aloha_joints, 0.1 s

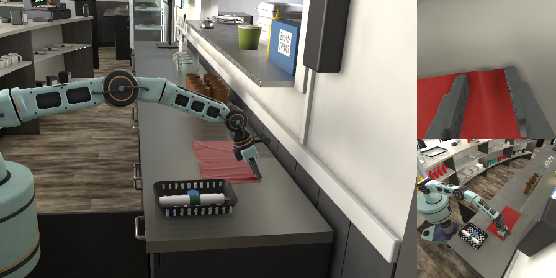R joints 31 76 -17 38 16 43 3, 717 -521 11, 31 -30 -90, -70 -72 0, 36. Torso joints 211. Camera -526 -1164 642, 77 53 -34, 58 -81 4
[0.539, 1.319, -0.302, 0.655, 0.284, 0.751, 0.054, 0.45, 0.211]

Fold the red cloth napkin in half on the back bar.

[0.547, 1.309, -0.321, 0.678, 0.268, 0.745, 0.049, 0.45, 0.211]
